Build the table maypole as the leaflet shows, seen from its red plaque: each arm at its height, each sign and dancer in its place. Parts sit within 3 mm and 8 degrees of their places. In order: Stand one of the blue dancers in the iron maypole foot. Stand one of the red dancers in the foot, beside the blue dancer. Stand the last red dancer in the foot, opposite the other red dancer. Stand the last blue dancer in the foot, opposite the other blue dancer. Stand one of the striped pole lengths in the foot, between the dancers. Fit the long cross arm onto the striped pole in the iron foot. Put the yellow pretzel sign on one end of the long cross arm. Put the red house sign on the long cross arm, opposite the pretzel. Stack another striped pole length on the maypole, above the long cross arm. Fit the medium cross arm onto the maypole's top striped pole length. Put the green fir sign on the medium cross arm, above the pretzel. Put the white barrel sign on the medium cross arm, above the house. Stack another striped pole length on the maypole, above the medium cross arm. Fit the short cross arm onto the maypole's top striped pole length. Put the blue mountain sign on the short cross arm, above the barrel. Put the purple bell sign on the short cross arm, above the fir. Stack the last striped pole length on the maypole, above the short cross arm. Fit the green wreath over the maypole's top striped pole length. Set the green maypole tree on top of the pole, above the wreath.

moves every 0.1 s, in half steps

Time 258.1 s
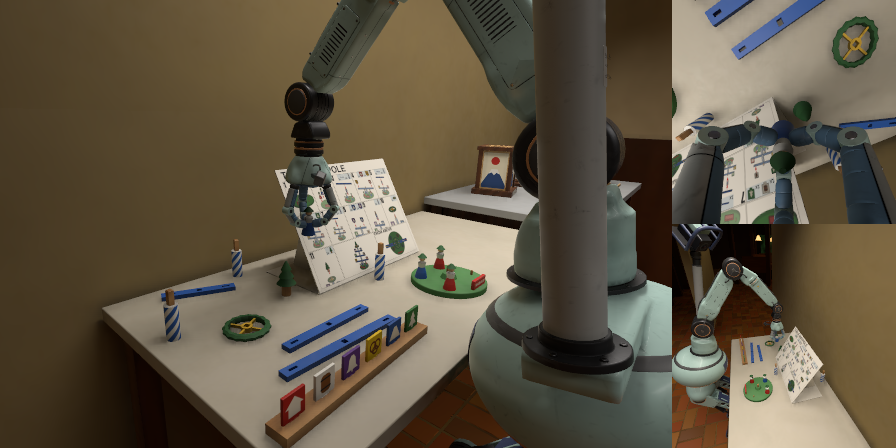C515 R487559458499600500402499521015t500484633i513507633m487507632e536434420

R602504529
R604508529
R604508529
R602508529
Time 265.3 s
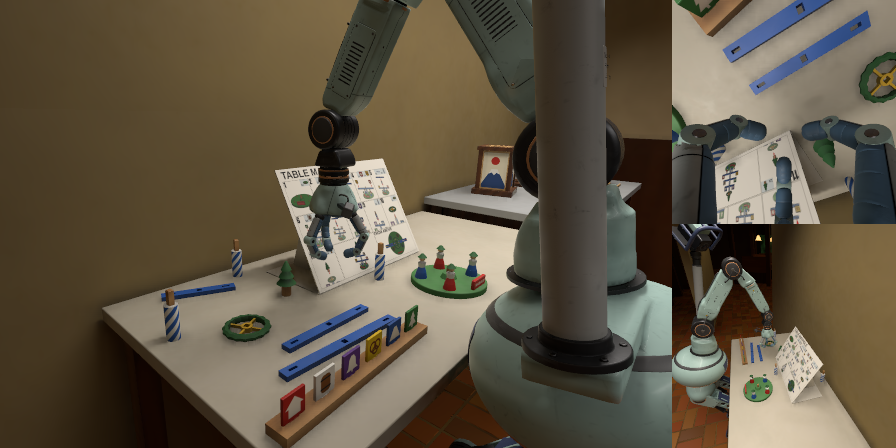C515 R495571444501600500402501522043t500471633i525515633m475515632e533435419

R395498452
R397498452
R397498452
R398500455
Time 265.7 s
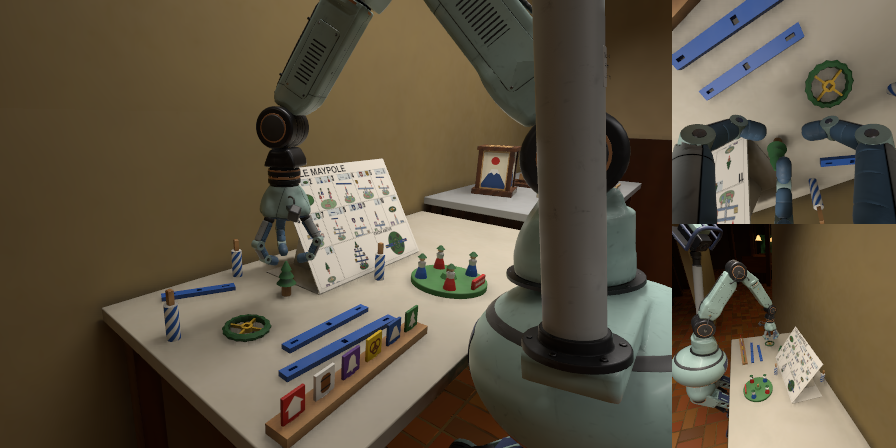C515 R473571434501600500402501522043t500471633i525515633m475515632e523440415

R396498454
R397498452
R399498453
R399500453
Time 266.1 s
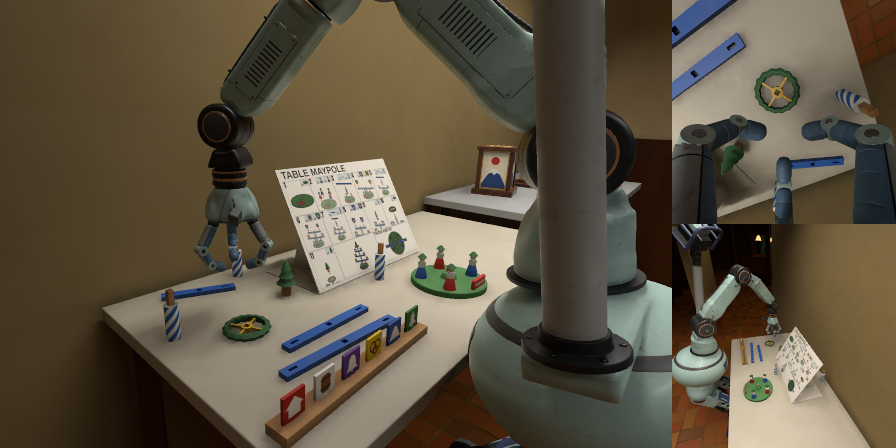C515 R450570424501600499402501522043t500471633i525515633m475515632e512448411

R399502453
R404502456
R422502465
R444504475
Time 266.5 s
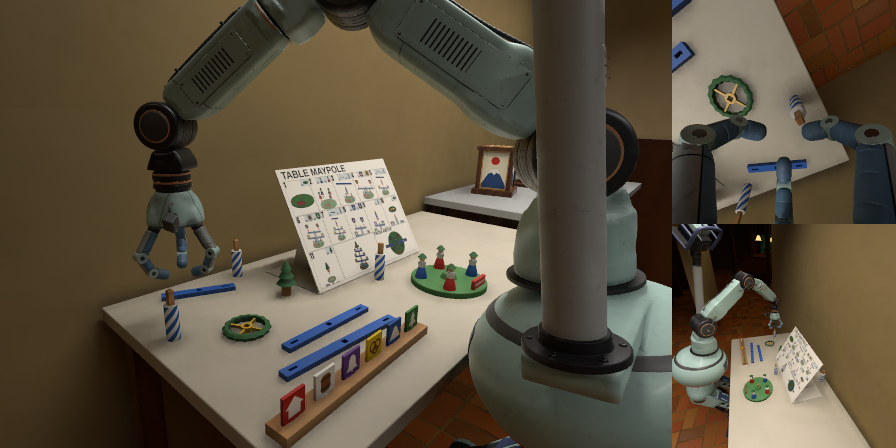C515 R430571414502600499402502522043t500471633i525515633m475515632e501459406

R471504486
hold
hold
hold
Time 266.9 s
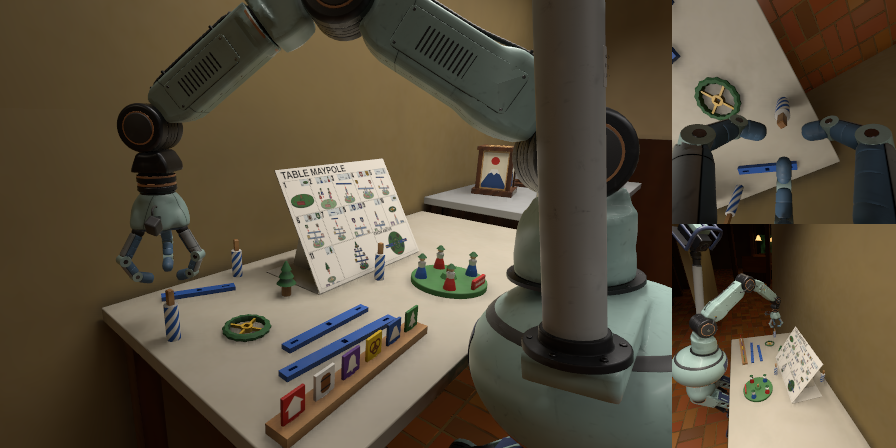C515 R426571413501600499402501522043t500471633i525515633m475515632e499462405

hold
R502526499502500501500t500503500i497499500m503499501
R505554495501500502500t500504499i497498498m503498499
R503570495t500502500i498499500m502499500
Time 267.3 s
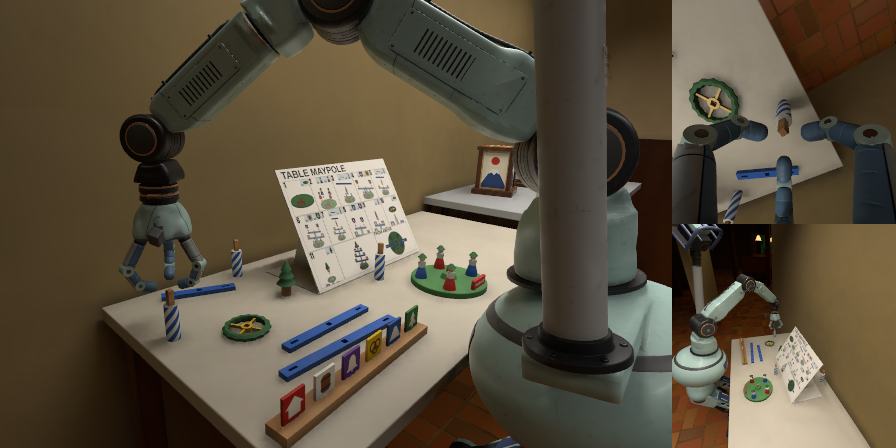C515 R427577412500600500402500522039t500473633i524514633m476514633e498464405

R500570500t500503498i497498498m503498498
R499556502t500499500i500500501m500500501
R500540500
R501520498t500499501m499500501
